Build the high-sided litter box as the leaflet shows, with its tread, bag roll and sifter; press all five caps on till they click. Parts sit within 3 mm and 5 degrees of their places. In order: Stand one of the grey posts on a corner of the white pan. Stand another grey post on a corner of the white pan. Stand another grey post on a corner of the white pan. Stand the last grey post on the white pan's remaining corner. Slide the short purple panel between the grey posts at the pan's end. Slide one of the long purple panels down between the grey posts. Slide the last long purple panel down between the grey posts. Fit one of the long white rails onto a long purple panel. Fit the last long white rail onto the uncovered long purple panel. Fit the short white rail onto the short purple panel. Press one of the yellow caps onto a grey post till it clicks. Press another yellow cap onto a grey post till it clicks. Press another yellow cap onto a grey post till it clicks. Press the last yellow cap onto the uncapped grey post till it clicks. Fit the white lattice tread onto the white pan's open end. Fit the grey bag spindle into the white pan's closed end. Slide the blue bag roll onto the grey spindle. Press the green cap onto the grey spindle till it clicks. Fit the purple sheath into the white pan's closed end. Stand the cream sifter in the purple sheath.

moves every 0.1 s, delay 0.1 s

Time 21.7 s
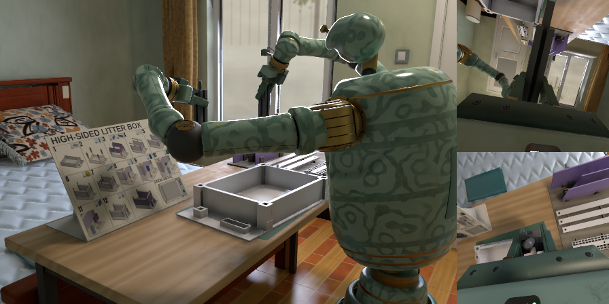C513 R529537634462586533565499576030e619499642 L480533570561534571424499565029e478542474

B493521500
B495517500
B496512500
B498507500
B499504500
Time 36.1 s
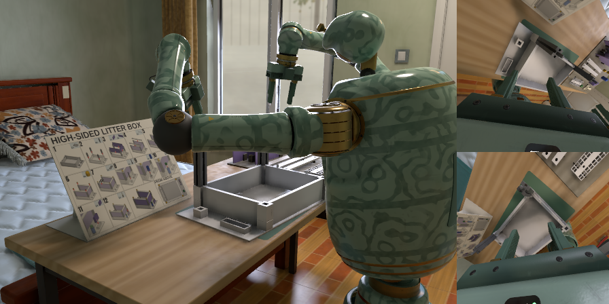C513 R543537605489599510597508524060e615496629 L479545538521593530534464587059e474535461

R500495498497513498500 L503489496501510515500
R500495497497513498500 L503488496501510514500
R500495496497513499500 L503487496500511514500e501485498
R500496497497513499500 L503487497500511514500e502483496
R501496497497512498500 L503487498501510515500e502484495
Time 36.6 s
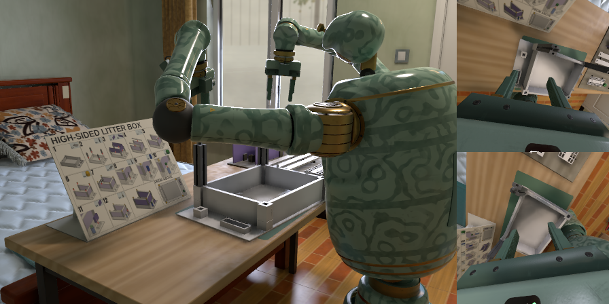C513 R543535604494600506600506498060e613494627 L480539536501596529560476577059e474529461

R500495497497512498500 L502487497501510515500e502486495
R499494497497513498500 L502488496500510514500
R499494498497512498500 L503488496500510513500
R500496498498510498500 L503489497501509512500
R501497498498508499500 L501491499501507509500e502492496
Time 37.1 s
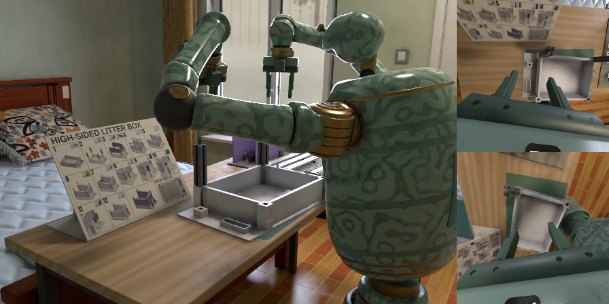C513 R543532603499600501597501475060e610493626 L481533535481593532577494563059e475522459

R501498499499506499500 L501493499500504506500e502492496
L501496499500502503500e501496498
hold
hold
hold
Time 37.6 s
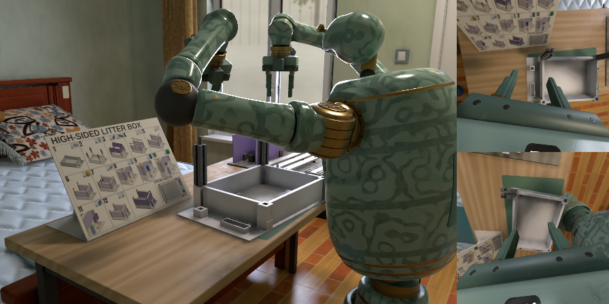C513 R543531602501600500595499468060e609493626 L481530534476591534581500559059e476519458

hold
B499498501
R500499500 B497495504
R501499500 B496491506
B494488508
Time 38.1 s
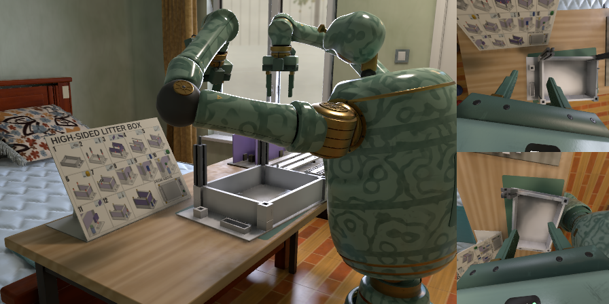C513 R543531602501600500595499469060e610493626 L482530534476591534581500559059e477519458

B492484511
B490481513
B489477516
B487474518
B486471520
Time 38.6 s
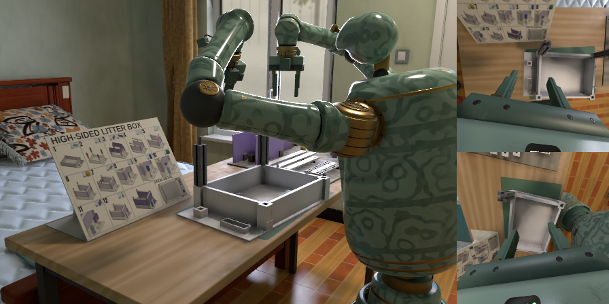C513 R549531604501600500596499474060e614493630 L491530532474591532577500563059e488519456

B484467523
B483464525
B482462525
B480460527
L501499500 B479458529
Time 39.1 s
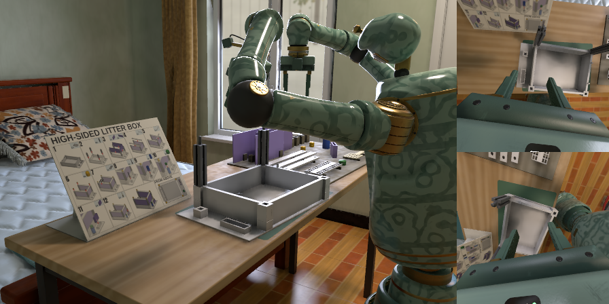C513 R559531607501600500598499482060e620493639 L508530531471591530571500570059e511519455

B479455531
B478453532
B477451533
B476450534
B476449535
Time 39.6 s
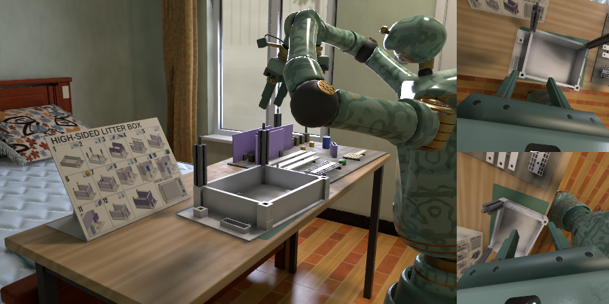C513 R572531613501600500600499495060e629493652 L530530531468591526562500578059e542519456

B475447536
B475447536
B475447536
B475447537
B475447536
